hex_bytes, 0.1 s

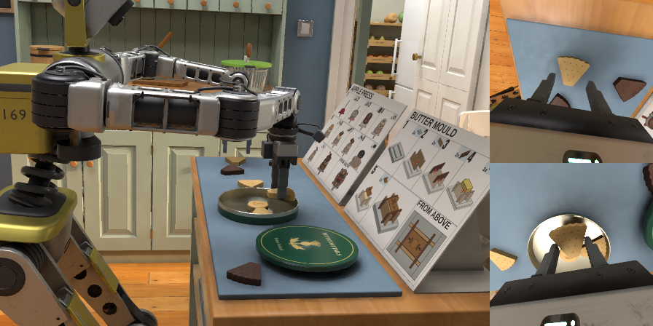R 99 399 1245, 0 100 0, 18 0 -98, 49. L -5 412 1661, 0 100 0, 100 0 2, 60. Base. Camera 471, 1 26 96, 100 -5 0

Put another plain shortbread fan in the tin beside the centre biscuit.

81C7D68167FF80481C981800800800800800800751800800800
